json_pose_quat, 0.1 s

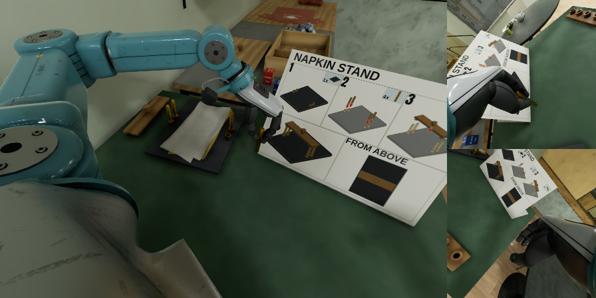R 475 -228 167, 1 0 -100, 76 65 1, 30, tips 15 25 124, 21 69 126, 4 70 125. L 457 305 136, 0 0 -100, -70 72 0, 3, tips 15 -37 124, 22 -56 126, 5 -53 125. Base. Head 51 46. Camera 152 63 482, 43 55 -72, 78 -62 0
{"right": {"position": [0.475, -0.228, 0.167], "rotation": [0.002, 0.420, 0.908, 0.002], "gripper": 0.030, "thumb": [0.015, 0.025, 0.124], "index": [0.021, 0.069, 0.126], "middle": [0.004, 0.070, 0.125]}, "left": {"position": [0.457, 0.305, 0.136], "rotation": [0.002, 0.377, -0.926, -0.001], "gripper": 0.003, "thumb": [0.015, -0.037, 0.124], "index": [0.022, -0.056, 0.126], "middle": [0.005, -0.053, 0.125]}, "base": [0.000, 0.000, 0.000], "head": [0.898, 0.799]}

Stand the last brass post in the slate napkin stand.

{"right": {"thumb": [0.015, 0.024, 0.124]}, "left": {"position": [0.465, 0.358, 0.133], "rotation": [0.002, 0.402, -0.916, -0.001], "gripper": 0.000, "thumb": [0.017, -0.046, 0.121], "index": [0.021, -0.048, 0.123], "middle": [0.004, -0.051, 0.124]}, "head": [0.896, 0.800]}
